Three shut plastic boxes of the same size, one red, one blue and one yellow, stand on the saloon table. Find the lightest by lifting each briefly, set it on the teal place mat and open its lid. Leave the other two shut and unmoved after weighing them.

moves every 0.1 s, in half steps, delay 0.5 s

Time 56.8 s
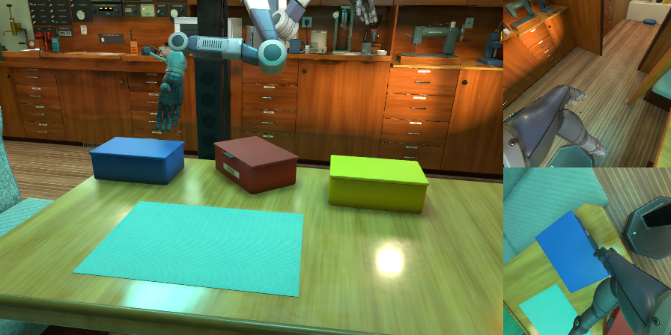C521 R435574545504548412471585545096t515464606i521630607m504630608r487631604l469625583e520536574 L608504634515589457431479431096t515512623i521394624m504394625r487393622l472396602e533513648

R577516470521456519500e437512573
R575516476519456522500e429508560
R571518485517458520500e423502546
R565518491515460520500e422496533
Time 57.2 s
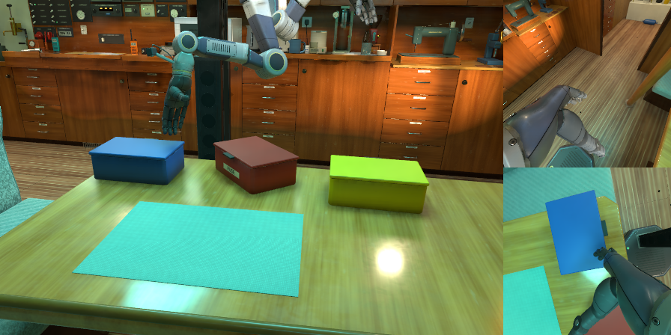C521 R449577534526563427449573545096t515464606i521630607m504630608r487631604l469625583e518543594 L608504634515589457431479431096t515512623i521394624m504394625r487393622l472396602e533513648

R558516496513462520500e422492520
R550514499509466521500e427490510
R541512503507470519500e436488502
R533510506506474515500e445488495
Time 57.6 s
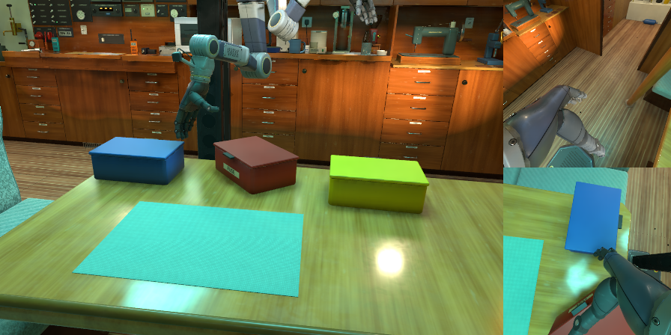C521 R465581527536577447429560537096t515464606i521630607m504630608r487631604l469625583e505546610 L608504634515589457431479431096t515512623i521394624m504394625r487393622l472396602e533513648

R527510506506480513500e455488492
R519508506503484510500e464490491
R510504503501488506500e475494493
R506500503501494504500e487496496
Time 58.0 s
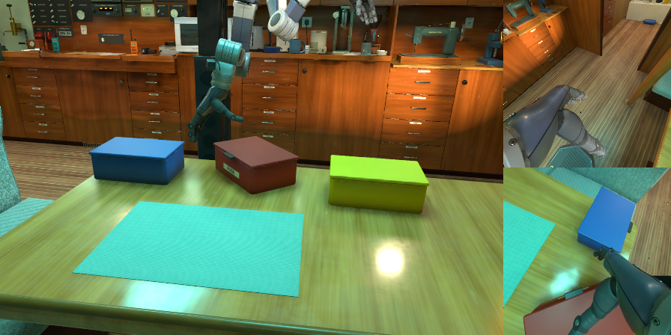C521 R480586526534588468410541517096t515464606i521630607m504630608r487631604l469625583e488544615 L608504634515589457430479431096t515512623i521394624m504394625r487393622l472396602e533513648

R503498504500498502500e496498499
hold
hold
hold
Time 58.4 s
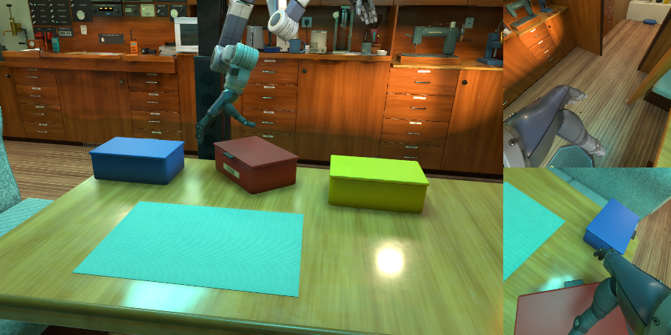C521 R486588527529593477405530503096t515464606i521630607m504630608r487631604l469625583e478542614 L608504634515589457430479431096t515512623i521394624m504394625r487393622l472396602e533513648

hold
hold
R498498502
hold
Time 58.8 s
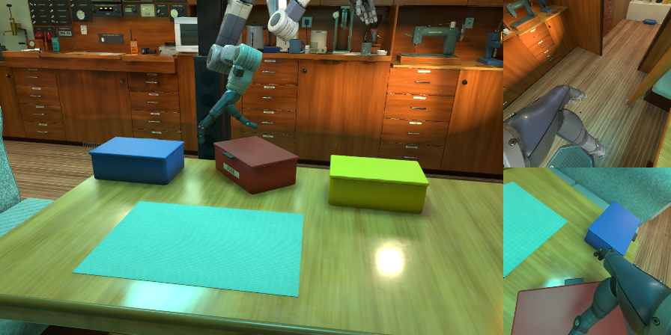C521 R487589527528594478404528500096t515464606i521630607m504630608r487631604l469625583e476541613 L608504634515589457431479431096t515512623i521394624m504394625r487393622l472396602e533513648

hold
R502528500
R504558499
R506564501
R507554507
R518534516
R531516524
R541504533
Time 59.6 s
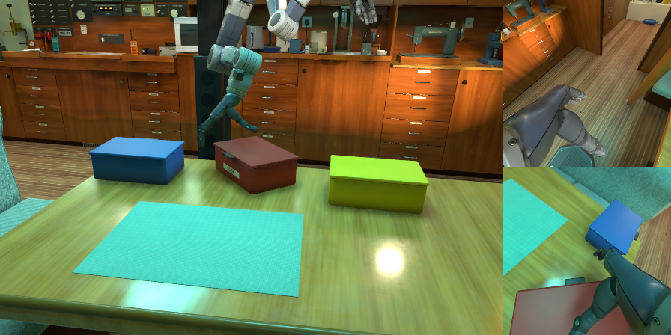C521 R487593527528594479404529501096t515464606i521630607m504630608r487631604l469625583e476541613 L608504634515589457430479431096t515512623i521394624m504394625r487393622l472396602e533513648

R547500538l500499501
R552498542
R552498544e481494496
R552500545
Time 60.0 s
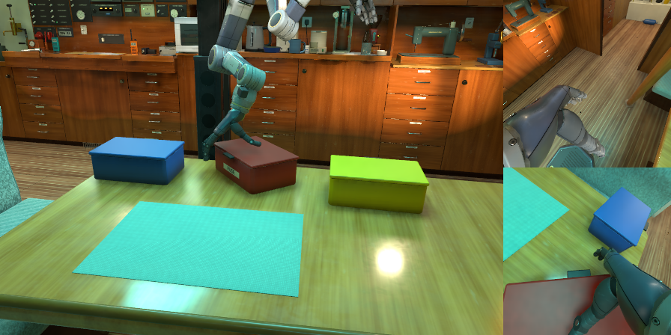C521 R491603529528594478404529500096t515464606i521630607m504630608r487631604l469625583e477542614 L608504634515589457430479431096t515512623i521394624m504394625r487393622l472396602e533513648

R548500544
R539498537
R530498528
R516500516
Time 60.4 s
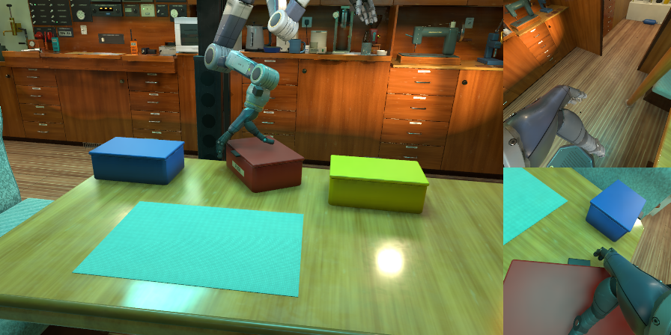C521 R501603537527594478404528500096t515464606i521630607m504630608r487631604l469624584e474541615 L608504634515589457431479431096t515512623i521394624m504394625r487393622l472396602e533513648

R505500505
hold
hold
R520498512
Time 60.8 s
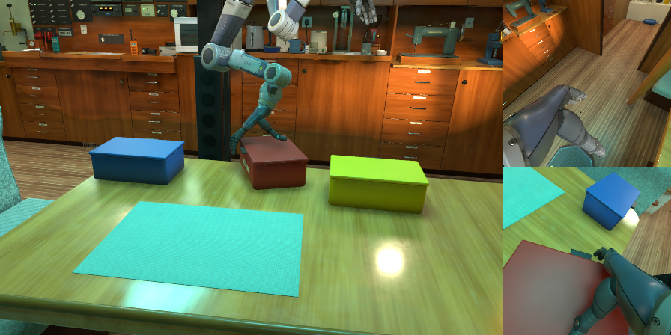C521 R511603545527594478404528500096t515464606i521630607m504630608r487631604l469624584e472540614 L608504634515589457431479431096t515512623i521394624m504394625r487393622l472396602e533513648

R539498519
R552498523
R554500523l500499501
R545500518l500499502
R530496512
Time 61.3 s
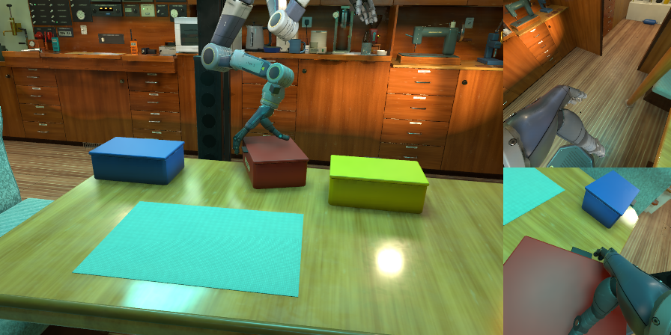C521 R512603546528594479404528500096t515464606i521630607m504630608r487631604l469624584e472540614 L608504634515589457430479431096t515512623i521394624m504394625r487393622l472396602e533513648

R503482506l501498503
R484466500l501498502
R487444494l500501499
R501432490l499502497
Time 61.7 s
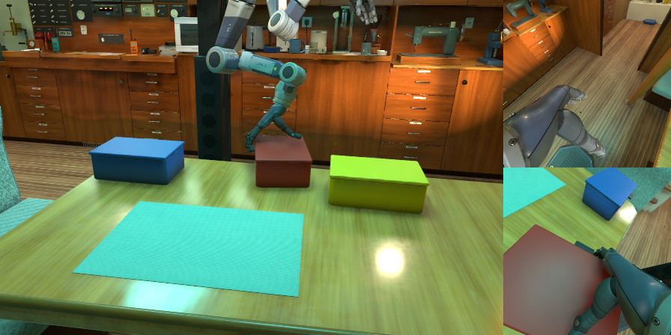C521 R524603551528594478404528500096t515464606i521630607m504630608r487631604l469624584e477542612 L608504634515589457431479431096t515512623i521394624m504394625r487393622l472396602e533513648

R505454491l499503496
R502484498
hold
hold
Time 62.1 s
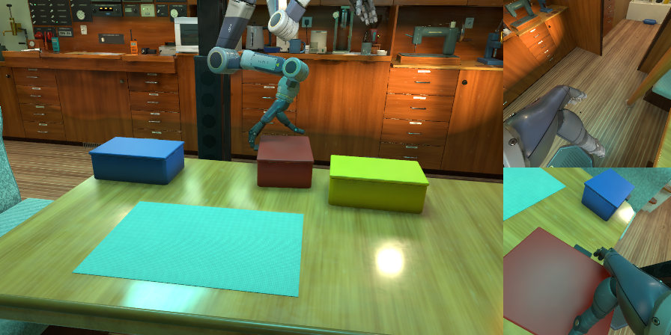C521 R524598551528594479404528500096t515464606i521630607m504630608r487631604l470622587e478542612 L608504634515589457430479431096t515512623i521394624m504394625r487393622l472396602e533513648

R512494480501482504500 L496498503
R526490456501462510500
R536486441500448514500
R542486434500442516500
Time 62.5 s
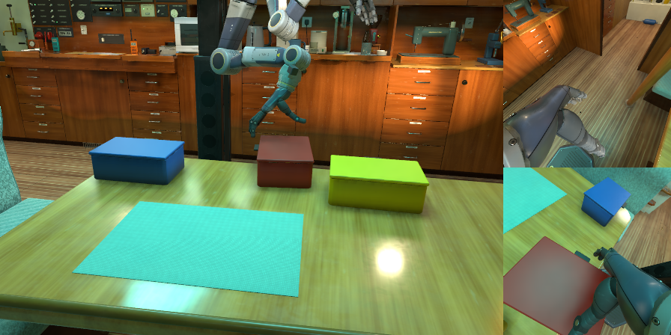C521 R525590550528594479404528500096t515464606i521630607m504630608r487631604l470623586e480543612 L608504634515589457431479431096t515512623i521394624m504394625r487393622l472396602e533513648

R543484432500440518500
R543484432500440518500
R543484430500438518500
R543484428500438516500
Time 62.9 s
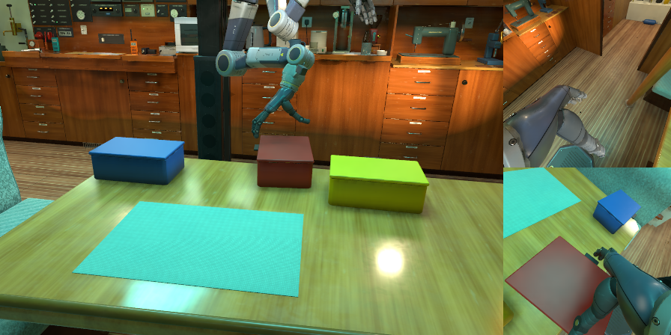C521 R529589544527595485404524483096t515464606i521630607m504630608r487631604l470623586e485544611 L607504634515589457430479431096t515512623i521394624m504394625r487393622l472396602e533513648

R545484425498438516500
R544484423494438515500
R544484422492438513500
R542484418492438513500
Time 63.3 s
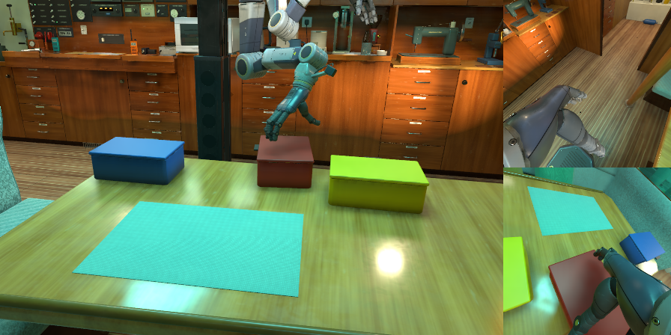C521 R537587531520598495416514447096t515464606i521630607m504630608r487631604l470623586e503546610 L608504634515589457431479431096t515512623i521394624m504394625r487393622l472396602e533513648

R542484418491438511500
R542484418491438511500
R542484420489438511500
R542484422489438511500
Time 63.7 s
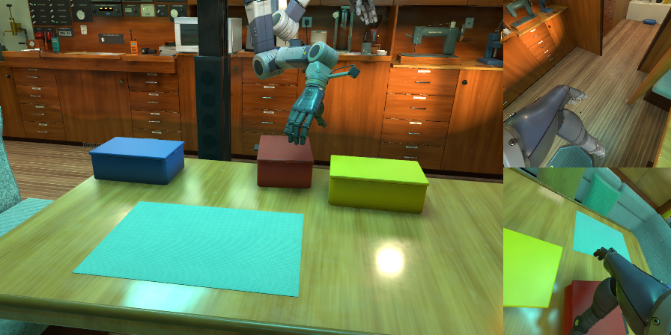C521 R548584512507600502453505412096t515464606i521630607m504630608r487631604l470623586e518544605 L608504634515589457430479431096t515512623i521394624m504394625r487393622l472396602e533513648

R541486430490438513500
R540490440488438514500
R540494452488438514500
R539494460486440514500
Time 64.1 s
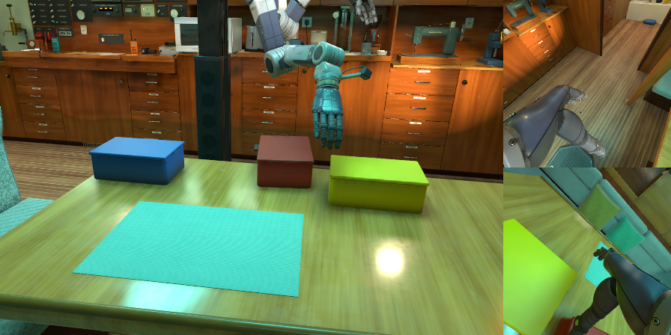C521 R557581494497600498498498400096t515464606i521630607m504630608r487631604l470623586e527540595 L608504634515589457430479431096t515512623i521394624m504394625r487393622l472396602e533513648

R539496462486440514500
R540498464486440516500
R540498464486440516500
R538498467488442514500
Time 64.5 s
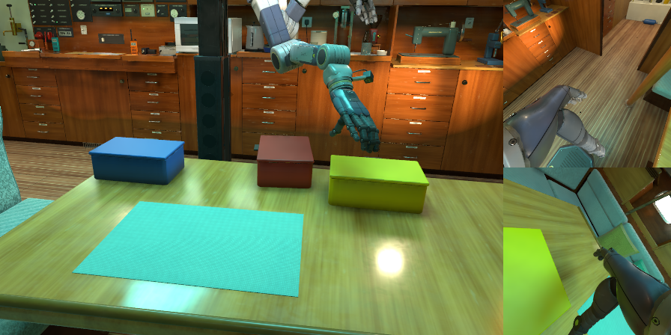C521 R565579480490599490538494408096t515464606i521630607m504630608r487631604l470623586e532535582 L608504634515589457430479431096t515512623i521394624m504394625r487393622l472396602e533513648

R533496471490448513500
R525496476489456511500
R513496488493474505500
hold
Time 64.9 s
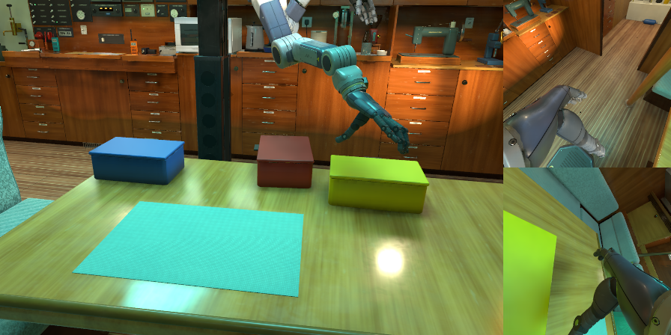C521 R575579470486595473579495439096t515464606i521630607m504630608r487631604l470623586e532530571 L608504634515589457430479431096t515512623i521394624m504394625r487393622l472396602e533513648

R499498504
hold
hold
R498498502 L498500502
